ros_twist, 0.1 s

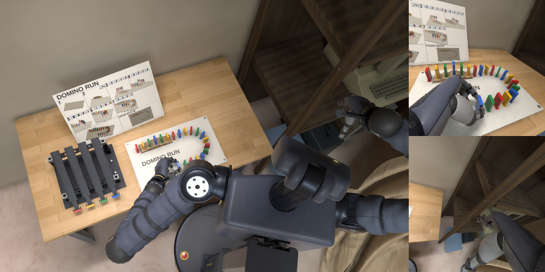R 350 -176 586, 0 0 -100, 100 0 0, 96, tips 15 -12 123, 21 106 124, 4 106 125, -13 107 122, -28 104 102. L 258 320 46, 39 -59 -71, -83 -56 1, 11, tips 15 -28 124, 15 -62 125, 7 -45 62, -10 -43 56, -22 -42 51. Base. Camera -185 245 1470, 39 -1 -92, 19 -98 9

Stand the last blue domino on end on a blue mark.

right_twist: {linear: {x: 0.000, y: 0.000, z: 0.000}, angular: {x: 0.00, y: 0.00, z: 0.00}}
right_gripper: {position: 0.096}
right_thumb: {thumb_x: 0.000, thumb_y: 0.000, thumb_z: 0.000}
right_index: {index_x: 0.000, index_y: 0.000, index_z: 0.000}
right_middle: {middle_x: 0.000, middle_y: 0.000, middle_z: 0.000}
right_ring: {ring_x: 0.000, ring_y: 0.000, ring_z: 0.000}
right_little: {little_x: 0.000, little_y: 0.000, little_z: 0.000}
left_twist: {linear: {x: 0.011, y: -0.008, z: -0.042}, angular: {x: 0.10, y: 0.20, z: 0.00}}
left_gripper: {position: 0.000}
left_thumb: {thumb_x: 0.000, thumb_y: 0.000, thumb_z: 0.000}
left_index: {index_x: 0.000, index_y: 0.000, index_z: 0.000}
left_middle: {middle_x: 0.000, middle_y: 0.000, middle_z: 0.000}
left_ring: {ring_x: 0.000, ring_y: 0.000, ring_z: 0.000}
left_little: {little_x: 0.000, little_y: 0.000, little_z: 0.000}
cmd_vel: {linear: {x: 0.000, y: 0.000}, angular: {z: 0.00}}
